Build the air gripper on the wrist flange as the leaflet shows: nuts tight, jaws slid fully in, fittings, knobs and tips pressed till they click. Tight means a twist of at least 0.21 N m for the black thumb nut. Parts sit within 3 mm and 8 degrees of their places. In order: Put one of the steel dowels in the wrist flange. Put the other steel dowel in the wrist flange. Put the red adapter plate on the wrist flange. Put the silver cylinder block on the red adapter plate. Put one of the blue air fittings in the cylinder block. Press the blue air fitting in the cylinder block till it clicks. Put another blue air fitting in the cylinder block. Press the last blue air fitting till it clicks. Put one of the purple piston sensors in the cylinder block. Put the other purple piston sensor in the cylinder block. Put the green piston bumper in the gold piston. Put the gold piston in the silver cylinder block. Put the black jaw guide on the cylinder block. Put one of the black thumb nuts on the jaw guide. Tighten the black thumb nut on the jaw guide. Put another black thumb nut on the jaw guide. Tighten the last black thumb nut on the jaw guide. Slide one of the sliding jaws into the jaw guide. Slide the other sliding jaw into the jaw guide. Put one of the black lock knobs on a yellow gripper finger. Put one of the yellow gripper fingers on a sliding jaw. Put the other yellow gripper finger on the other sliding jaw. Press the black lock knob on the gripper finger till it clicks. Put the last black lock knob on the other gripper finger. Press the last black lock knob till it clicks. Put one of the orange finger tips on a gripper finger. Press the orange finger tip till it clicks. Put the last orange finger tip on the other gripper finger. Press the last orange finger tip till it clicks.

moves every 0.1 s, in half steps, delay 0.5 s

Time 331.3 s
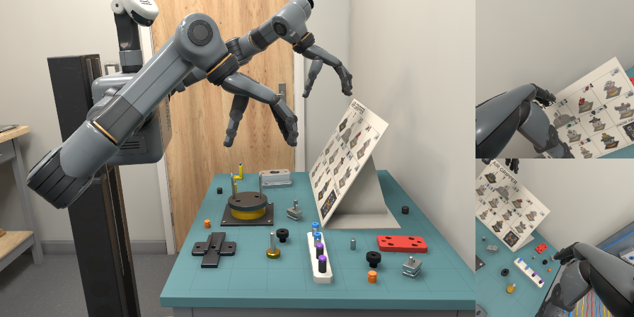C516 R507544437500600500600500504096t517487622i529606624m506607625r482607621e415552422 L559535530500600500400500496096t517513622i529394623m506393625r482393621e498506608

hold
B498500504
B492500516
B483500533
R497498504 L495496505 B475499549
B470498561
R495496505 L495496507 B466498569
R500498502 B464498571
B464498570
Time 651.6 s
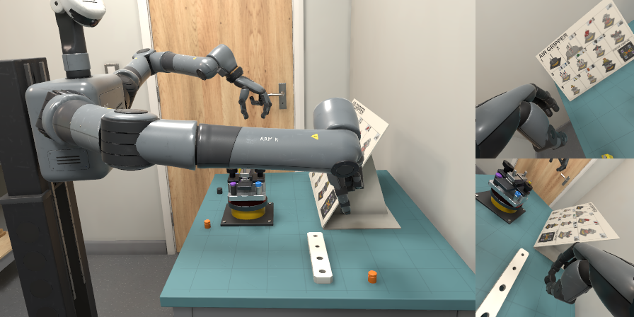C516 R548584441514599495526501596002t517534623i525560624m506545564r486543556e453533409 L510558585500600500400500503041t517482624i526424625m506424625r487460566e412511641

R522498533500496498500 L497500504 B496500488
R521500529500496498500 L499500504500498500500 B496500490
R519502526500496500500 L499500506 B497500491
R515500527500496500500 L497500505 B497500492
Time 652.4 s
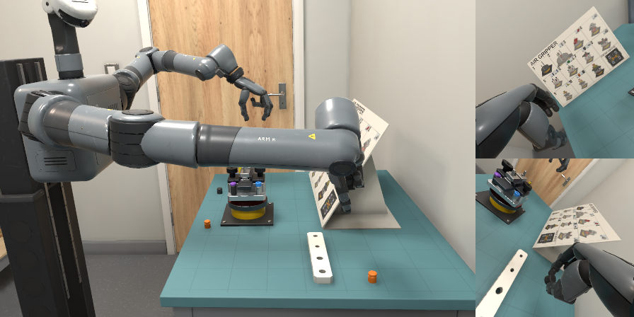C516 R549584443514599495525501597002t517534623i525560624m506545564r486543556e454535419 L510558577500600500400500509041t517482624i526424625m506424625r487460566e415510638

R504500509 L497498505
R502500509500498500500 L497498505500498500500
R502500509 L499500506
hold
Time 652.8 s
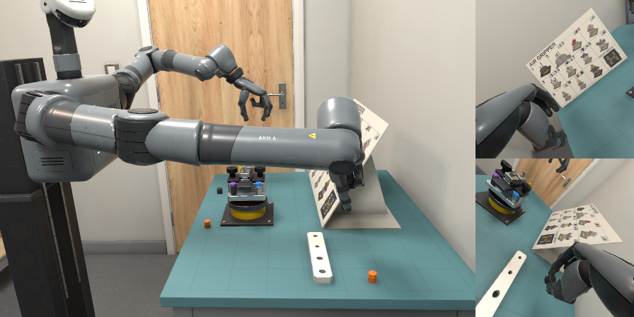C516 R550584445514599496525501597002t517534623i525560624m506545564r486543556e455535423 L510558576500600500401500510041t517482624i526424625m506424625r487460566e415509638

hold
hold
hold
R502498502
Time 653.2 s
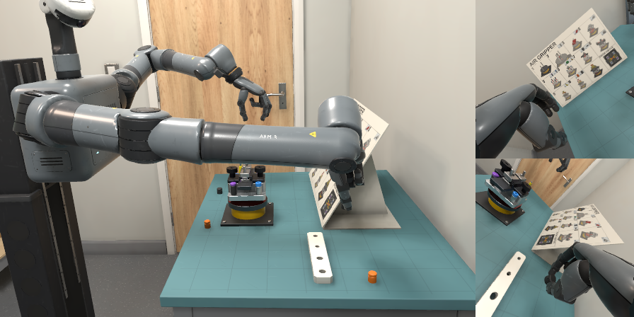C516 R550584446514599496523501597002t517534623i525560624m506545564r486543556e456535425 L509558577500600500400500509041t517482624i526424625m506424625r487460566e414508637

R504498503502500500500
R507494505
R512490511504502499500
R516486513507504497500
R518484512507504497500
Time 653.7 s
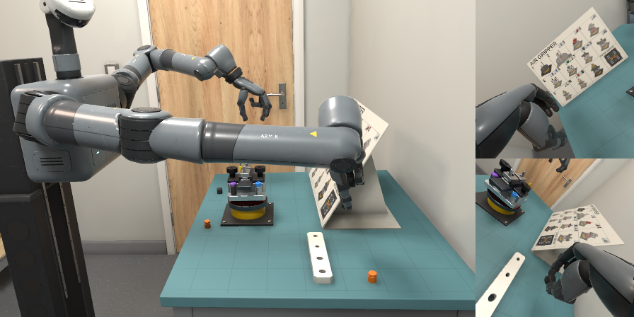C516 R551584447514599496523501597002t517534623i525560624m506545564r486543556e456535425 L509558577500600500400500509041t517482624i526424625m506424625r487460566e413508637

R522480515507506497500
R523474517509508498500
R523470517511508496500 L500500500
R524470513511510496500e514494542
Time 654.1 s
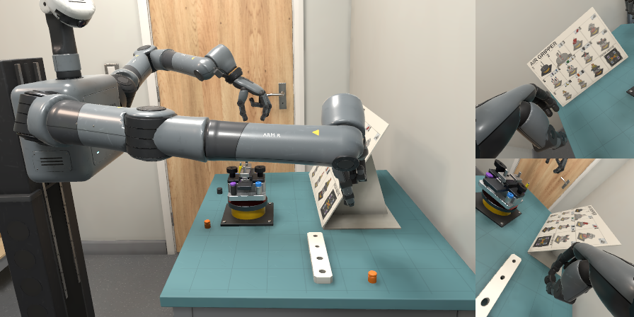C516 R553582449515599499525498597002t517534623i525560624m506545564r486543556e458535429 L509558577500600500400500509041t517482624i526424625m506424625r487460566e413508638

R528460512511516494500e511490529
R533446511514522493500t504519493e502486502
R527448506516522493500e492484470
R523454498514520493500e485478452
